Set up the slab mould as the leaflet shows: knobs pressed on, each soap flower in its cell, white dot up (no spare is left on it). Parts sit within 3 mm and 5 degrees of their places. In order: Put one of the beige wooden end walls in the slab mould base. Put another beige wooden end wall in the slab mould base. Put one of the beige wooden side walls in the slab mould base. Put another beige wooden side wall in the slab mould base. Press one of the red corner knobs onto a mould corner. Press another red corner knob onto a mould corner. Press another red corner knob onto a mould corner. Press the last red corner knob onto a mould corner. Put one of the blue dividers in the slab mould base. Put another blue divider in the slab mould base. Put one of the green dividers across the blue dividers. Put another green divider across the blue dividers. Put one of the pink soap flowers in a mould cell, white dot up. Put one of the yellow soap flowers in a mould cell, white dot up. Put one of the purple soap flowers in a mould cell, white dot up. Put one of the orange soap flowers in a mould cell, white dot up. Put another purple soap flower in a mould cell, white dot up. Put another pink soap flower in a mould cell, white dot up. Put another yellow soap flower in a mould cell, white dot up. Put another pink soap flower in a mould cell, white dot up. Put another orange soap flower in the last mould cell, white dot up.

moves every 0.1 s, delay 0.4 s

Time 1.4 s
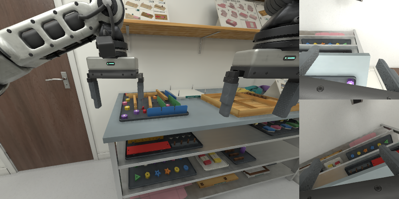C520 R557532298500600500400500502110e611511263 L479535313500600500400500502110e419512289 E502520

hold
E490495
E465481
E432464
E403448
E390441
E395444
E420458
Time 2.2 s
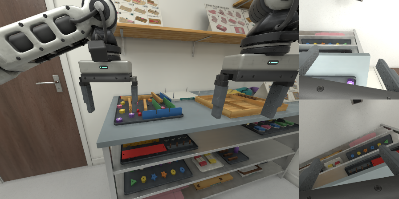C516 R548534305500600500401500490110e605512277 L468536310500600500401500490110e411514279 E495516

hold
hold
hold
hold
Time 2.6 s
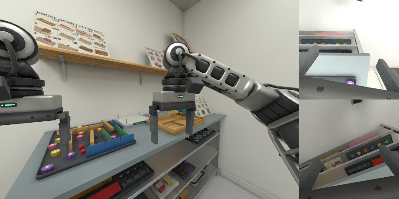C502 R506540319500600500416500445110e570519321 L432542287500600500416500445110e396520234 E468501

hold
hold
hold
E502504
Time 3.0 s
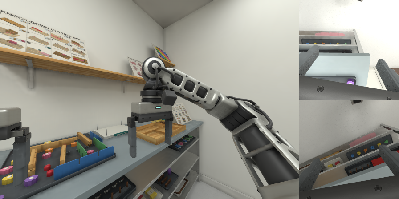C500 R502541320500600500419500442110e566519324 L430543284500600500419500442110e396521230 E465500

E512522
E527551
E546585
E561614
E572635
E577644
E575640
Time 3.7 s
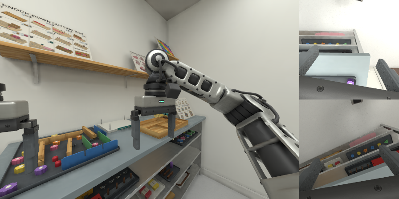C511 R511537317500600500413500450110e575515315 L436539289500600500413500450110e397516238 E471510

E567624
E553597
E534562
hold
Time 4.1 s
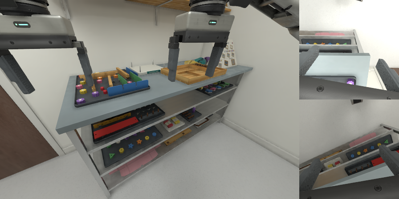C545 R540521309500600500402500480110e600500287 L460523307500600500402500480110e406501270 E489545

hold
hold
hold
hold
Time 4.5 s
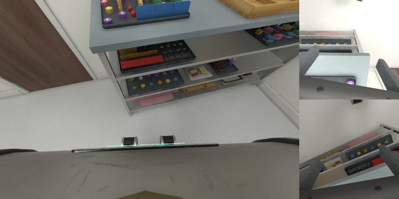C565 R555513305500600500400500499110e609492271 L476515317500600500400500499110e417493291 E500564

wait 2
R500497500 L500497500
R500491500e500491500 L500491500e500491500
R500483500e500483500 L500483500e500483500
R500477500e499478500 L500477500e501478500
R500476500e499478500 L500476500e501478500
